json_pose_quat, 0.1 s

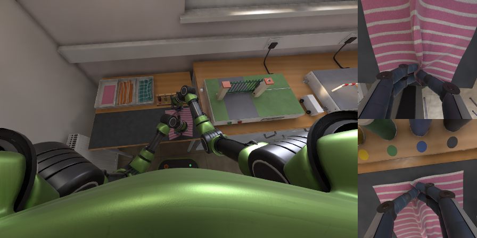R 551 -16 33, 0 -1 -100, 1 -100 1, 0, tips 0 -6 145, 12 5 147, -12 6 147. L 362 -30 32, 0 0 -100, 2 -100 0, 0, tips 0 5 143, 12 -7 145, -12 -7 145. Base. Head -3 66. Camera 93 -3 877, 40 -2 -91, -5 -100 0
{"right": {"position": [0.551, -0.016, 0.033], "rotation": [0.003, 1.000, 0.006, 0.001], "gripper": 0.000, "thumb": [0.000, -0.006, 0.145], "index": [0.012, 0.005, 0.147], "middle": [-0.012, 0.006, 0.147]}, "left": {"position": [0.362, -0.030, 0.032], "rotation": [0.000, 1.000, 0.008, 0.000], "gripper": 0.000, "thumb": [0.000, 0.005, 0.143], "index": [0.012, -0.007, 0.145], "middle": [-0.012, -0.007, 0.145]}, "base": [0.000, 0.000, 0.000], "head": [-0.054, 1.152]}

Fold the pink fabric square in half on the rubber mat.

{"right": {"position": [0.551, -0.016, 0.040], "gripper": 0.001, "thumb": [0.000, 0.007, 0.139], "index": [0.012, -0.006, 0.142], "middle": [-0.012, -0.006, 0.142]}, "left": {"position": [0.362, -0.030, 0.039], "thumb": [0.000, 0.000, 0.140], "index": [0.012, -0.002, 0.143], "middle": [-0.012, -0.002, 0.143]}, "head": [-0.055, 1.150]}
